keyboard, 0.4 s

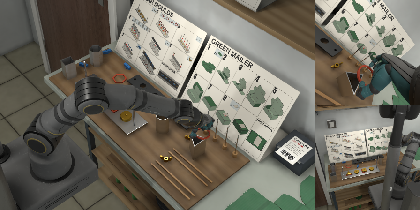R 167 1229 1077, 0 100 1, 80 -1 59, 32, tips 14 10 92, 12 70 92, 5 37 53. Base. Camera 1349, 1 71 70, 100 -1 0

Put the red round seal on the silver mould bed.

> a75 r15 w59 i1 e8 j1 x15
